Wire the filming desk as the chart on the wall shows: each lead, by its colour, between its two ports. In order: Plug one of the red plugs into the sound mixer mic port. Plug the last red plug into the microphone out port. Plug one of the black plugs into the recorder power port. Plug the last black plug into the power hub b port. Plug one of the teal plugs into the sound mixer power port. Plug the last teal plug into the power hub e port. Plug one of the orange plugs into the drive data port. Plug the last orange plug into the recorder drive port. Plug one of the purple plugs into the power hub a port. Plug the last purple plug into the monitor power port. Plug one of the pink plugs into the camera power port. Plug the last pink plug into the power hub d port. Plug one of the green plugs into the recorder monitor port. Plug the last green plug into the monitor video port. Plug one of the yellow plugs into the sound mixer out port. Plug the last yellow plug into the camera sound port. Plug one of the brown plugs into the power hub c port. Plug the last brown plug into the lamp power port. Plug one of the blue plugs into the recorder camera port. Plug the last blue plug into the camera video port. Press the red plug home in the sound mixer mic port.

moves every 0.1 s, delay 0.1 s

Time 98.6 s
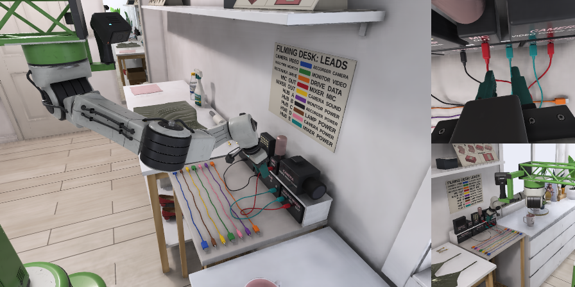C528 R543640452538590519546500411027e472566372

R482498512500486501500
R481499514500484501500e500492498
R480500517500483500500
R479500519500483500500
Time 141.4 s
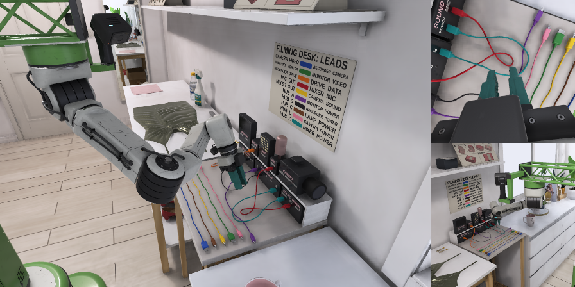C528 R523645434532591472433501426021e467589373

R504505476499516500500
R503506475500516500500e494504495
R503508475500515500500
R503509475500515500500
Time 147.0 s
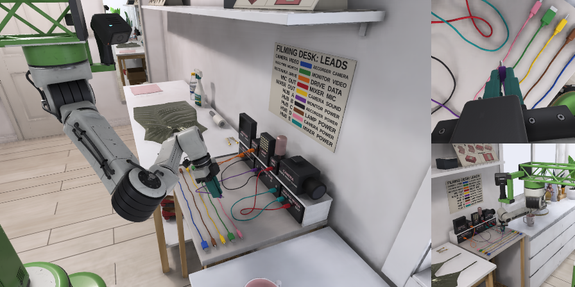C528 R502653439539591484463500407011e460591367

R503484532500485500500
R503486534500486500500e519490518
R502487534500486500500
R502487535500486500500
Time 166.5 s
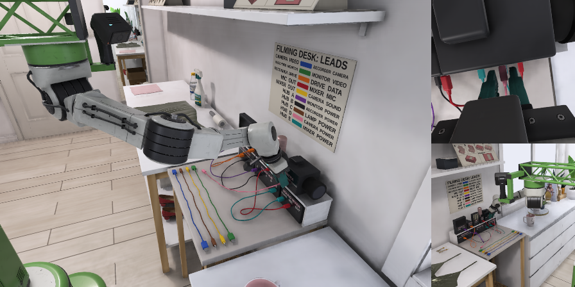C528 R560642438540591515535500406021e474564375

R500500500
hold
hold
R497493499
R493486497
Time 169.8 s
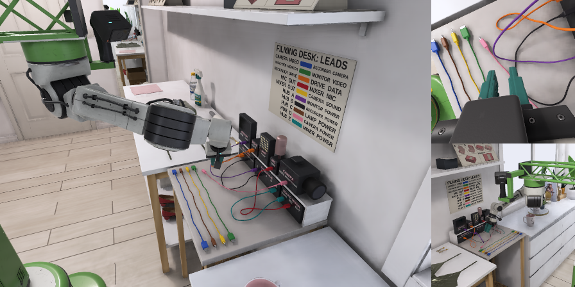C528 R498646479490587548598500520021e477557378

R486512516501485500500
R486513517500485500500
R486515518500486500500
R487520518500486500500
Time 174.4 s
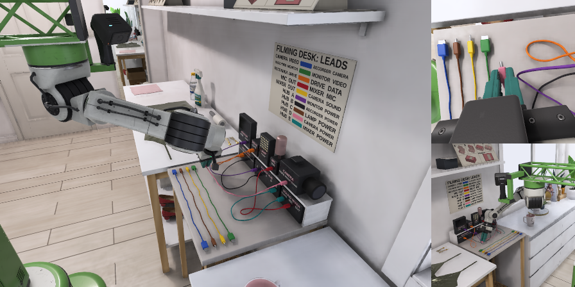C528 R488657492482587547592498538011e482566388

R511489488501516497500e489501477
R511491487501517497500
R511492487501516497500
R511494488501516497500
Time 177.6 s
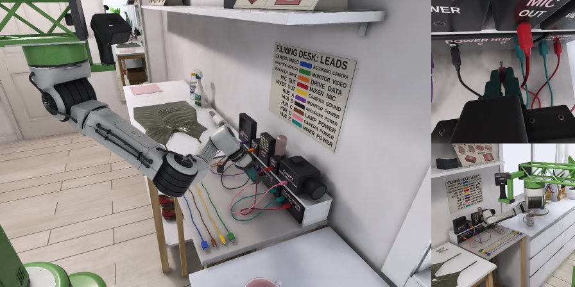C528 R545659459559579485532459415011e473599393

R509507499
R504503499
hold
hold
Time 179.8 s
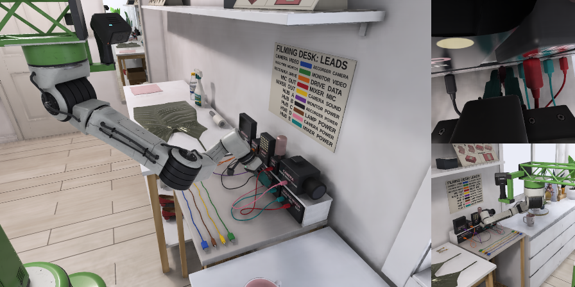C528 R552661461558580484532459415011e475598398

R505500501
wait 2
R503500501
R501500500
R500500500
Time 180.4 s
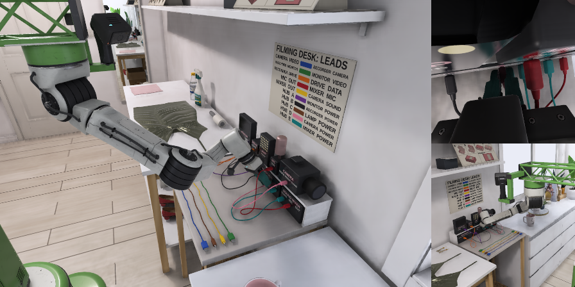C528 R552661461559580484532459415011e475598398

R499500500
hold
R499500500
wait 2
R499500500500500500515
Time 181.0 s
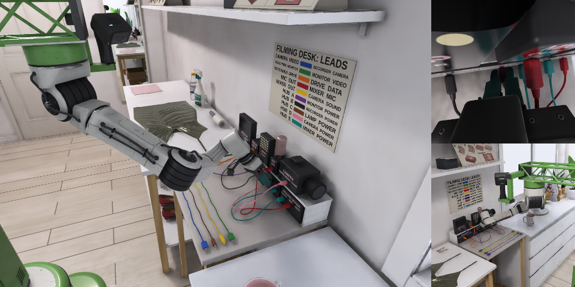C528 R552662461559579485532459415011e475599397

R500500500500500500509
hold
hold
hold
hold
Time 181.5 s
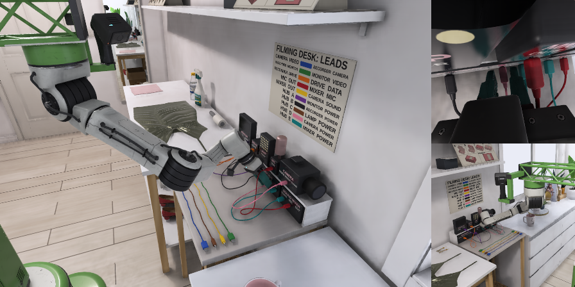C528 R552662461559579485532459415026e475599397

hold
hold
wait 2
R496494500
R492488501500500500505
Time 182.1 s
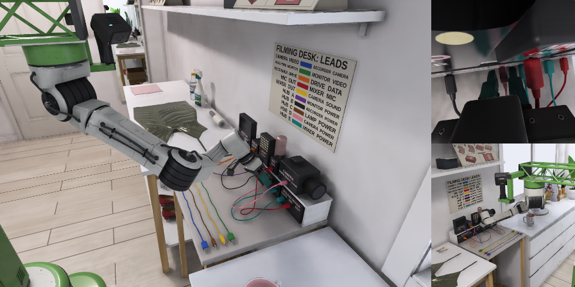C528 R552661461559579485532459415020e475599397

R485481505501500501500e501492493
R477477508502499501504
R471475512504496503500
R467477514507493505500
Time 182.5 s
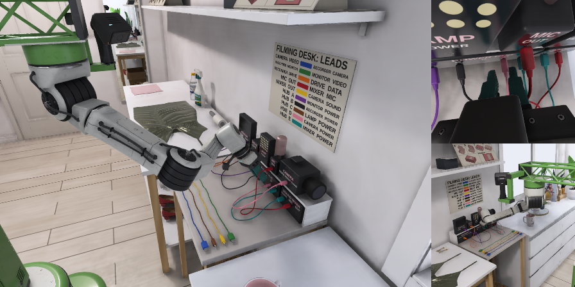C528 R544653463559580488534462414025e474596393

R469481514507491505500e495496483
R472488512506490505500
R475492511505489505500
R476492510505488505503
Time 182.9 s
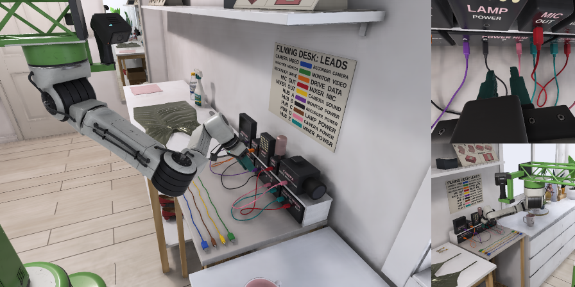C528 R531646469553585503548473417024e472595386

R477493510504487505500
R478494509503487505500e497493488
R479495509503486504500
R480496509503486504500
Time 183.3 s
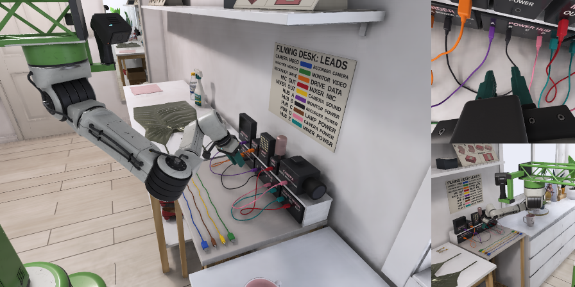C528 R522643473546587517565481426027e470593381

R479498510503485505500
R479498510502485505500
R479498509502485504504e500490493
R479498508501485503500
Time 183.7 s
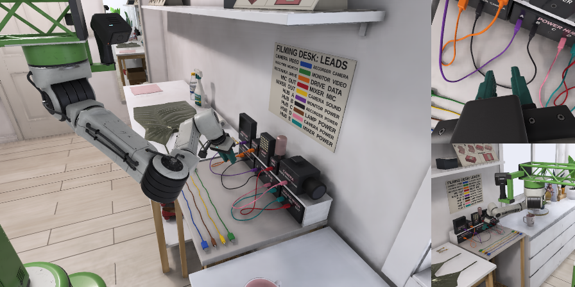C528 R513642478535589530580488442027e469590378

R479500508501486503500
R479500510501486503500
R479501510501485503504
R479502510500485503497
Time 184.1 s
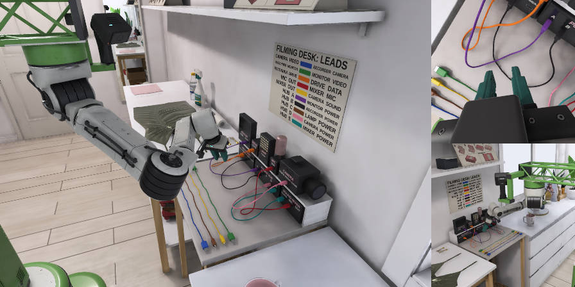C528 R504642482524590537591492460031e470588376

R479504509500486503500
R480506509500486503500
R480507510500485503500
R480509510500485502500
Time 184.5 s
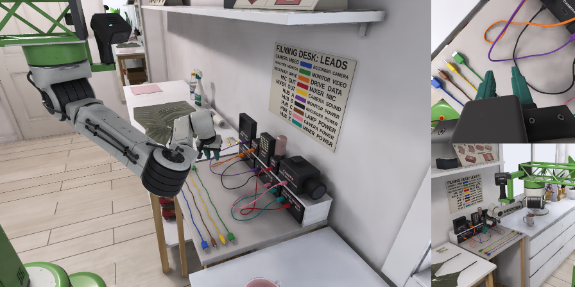C528 R496644485513590541597496478028e471586377

R480510510500486502500
R480511510500486502500e507496509
R480512511500485502500
R481513511500485501500
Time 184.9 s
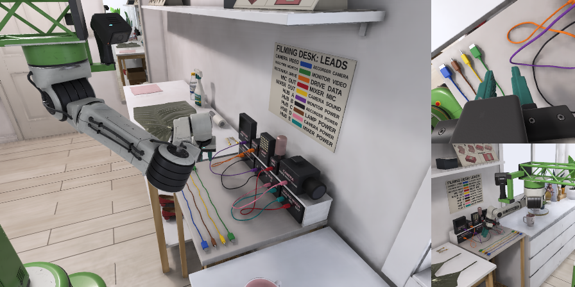C528 R487649491500591542600499502028e474585382

R481515513500486501500
R482517515500486500500
R484521516500487500500
R486524515500489500500
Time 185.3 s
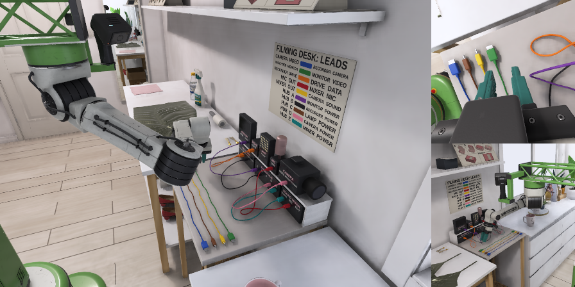C528 R479656497490591541597500524028e477587389

R490519511500492500500
R494512507500496500500
R497505503500498500500
R499501501
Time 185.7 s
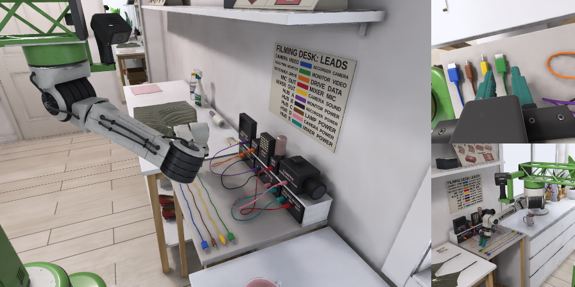C528 R475664501486591540594500533028e478590394

hold
hold
hold
R499501501
R498503502500499500500
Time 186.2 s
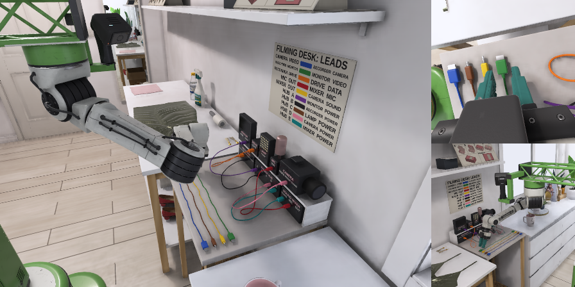C528 R475664501486591540594500534028e478591394

R497507504
R497510505500499500500
R497510504500499500500
R498509503
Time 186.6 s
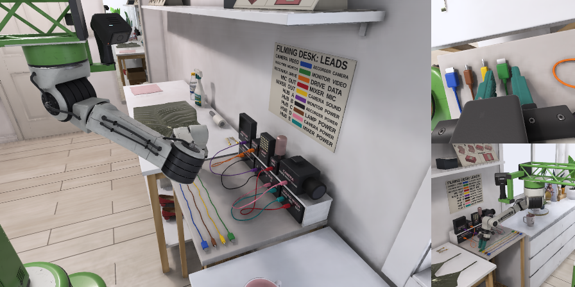C528 R474667503485591540594500535028e478593397

R499507502
R499505501
hold
hold
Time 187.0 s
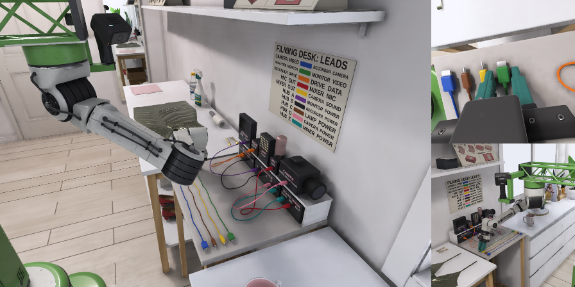C528 R473670504485591540594500535028e477594397

hold
R500500500500500500472
hold
hold
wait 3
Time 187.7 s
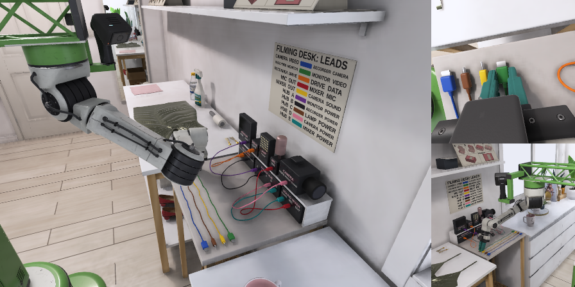C528 R473670504485591540594500535018e477594397

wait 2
R500494501
R499487502
R498480507500501500500e506489504
R497475513500503500500
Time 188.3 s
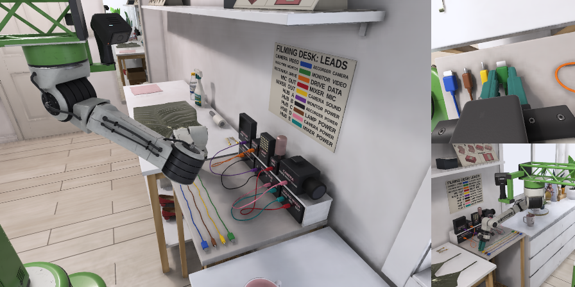C528 R473666504485591540594500535018e478592398

R496472522500506500500
R495472528500508500500
R497475530500510500500
R500479528500512500500
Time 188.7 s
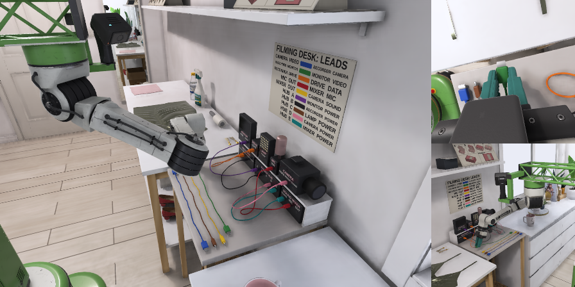C528 R472655514489591541597500526018e482590406

R504483522500513500500
R507487516500513500500e503500514
R510489512501514500500
R511490512500514500500
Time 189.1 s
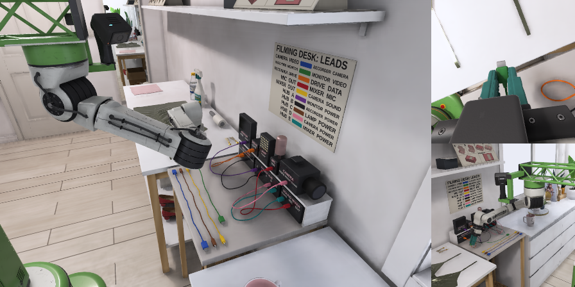C528 R474648523497591542600500507018e483591413

R512490512500515500500
R512492511500516499500
R514493509500517499500
R514495508500516500500
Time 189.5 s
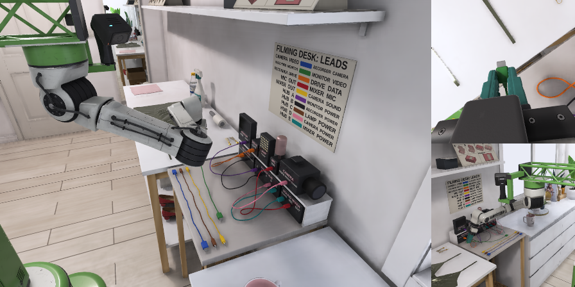C528 R479644528507591542599500484018e483593418

R514497507500516500500
R515499505500516500500e499502509
R515500504500515499500
R516500502500515499500
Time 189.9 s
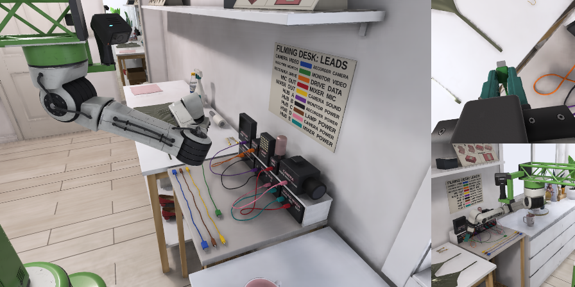C528 R486643530516591539592500461018e482594422

R516501501500515500500
R516501501500515500500
R516502500500516500500
R517503499500516500500
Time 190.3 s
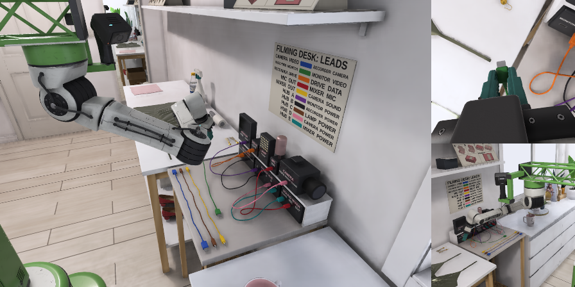C528 R493644531525591534581500441018e481597426

R518504499500515500500e499502507
R519504499500515499500
R520504498500515499500
R520505498500515500500
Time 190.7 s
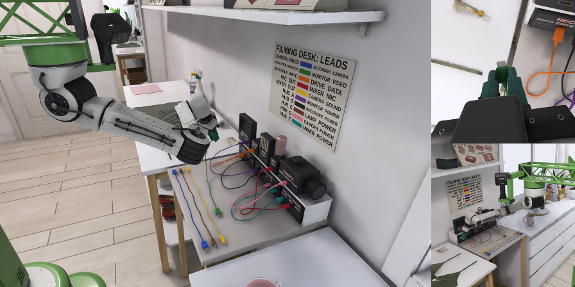C528 R501646530532591527565500424018e480599429

R523508496500515500500
R525513494500515500500
R528520491501515500500e496506504
R530525490500514499500
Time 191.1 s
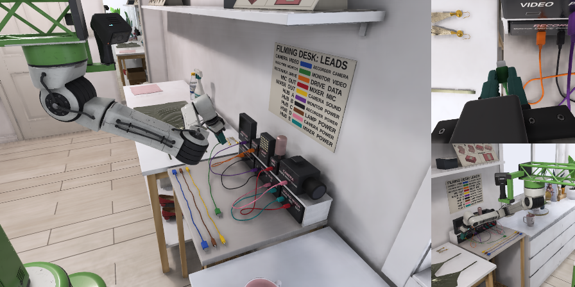C528 R510649528536591520549500413018e479600431

R527525492500509499500
R521521496500505500500
R514514498
R508509500
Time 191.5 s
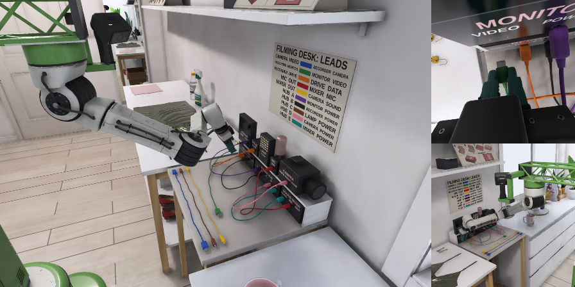C528 R522661525539591515535500406018e477603434

hold
hold
hold
hold
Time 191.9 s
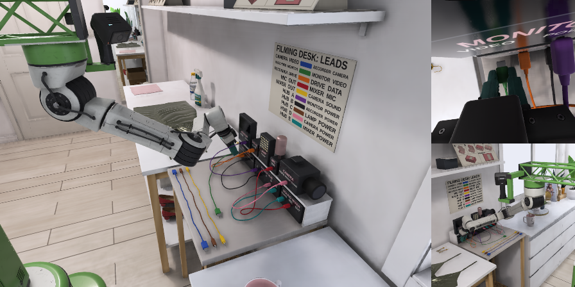C528 R523662525539591515535500406018e477604434

R501499501
R502498503
hold
R501499501
hold
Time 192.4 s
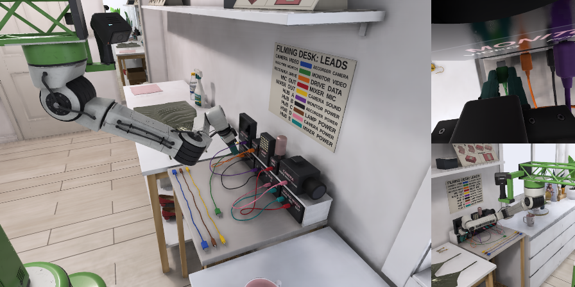C528 R524662526539591515535500406018e477603435

hold
hold
R501499500
R502499500
R502499500
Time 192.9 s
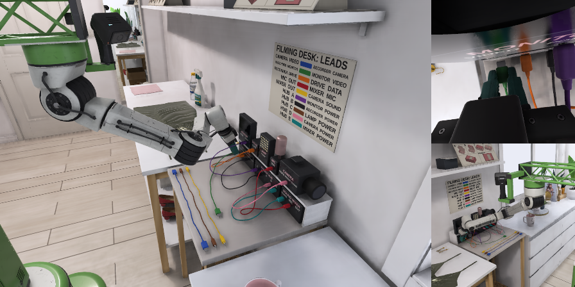C528 R524662526539591515535500406018e477603435

R502500501
R503500501
R503499502
R503499501
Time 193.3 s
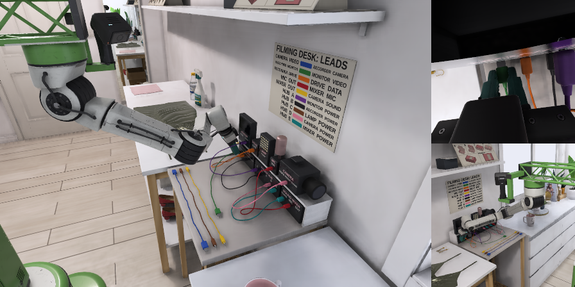C528 R525662526539591515535500406018e477603436

R504499502
R505499502
R505499502
R506499502
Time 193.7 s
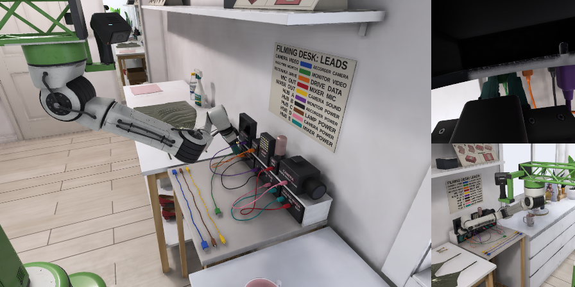C528 R526662527538591514535500406018e477602437

R507499502e503496501
hold
R505499502
hold
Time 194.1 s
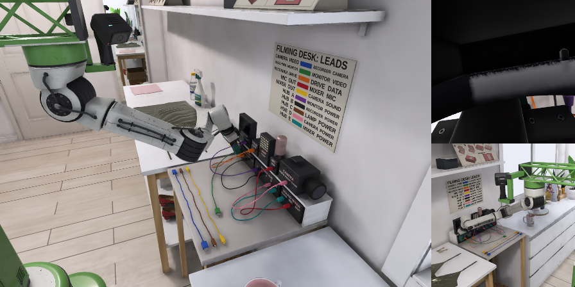C528 R527662527538591514535500406018e478601437

hold
R502499501
R501499500
R500499500
R499499500
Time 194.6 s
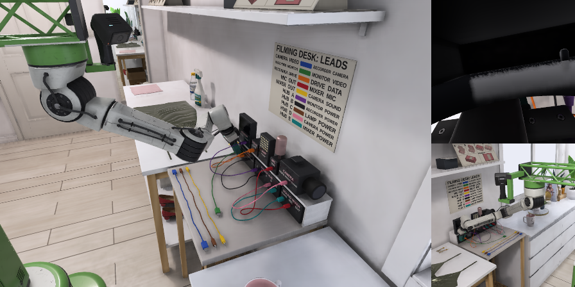C528 R527662527539591514535500406018e478602437

hold
hold
R499499500500500500515
R500499500500500500509
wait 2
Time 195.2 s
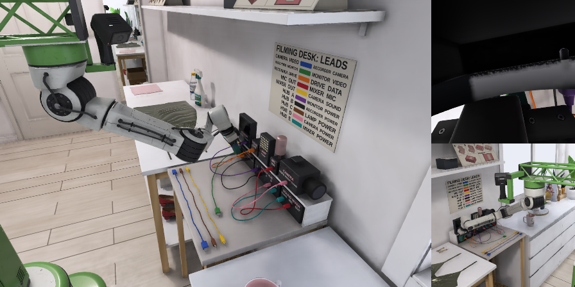C528 R527662527539591514535500406018e478602437

hold
hold
hold
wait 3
R497494499
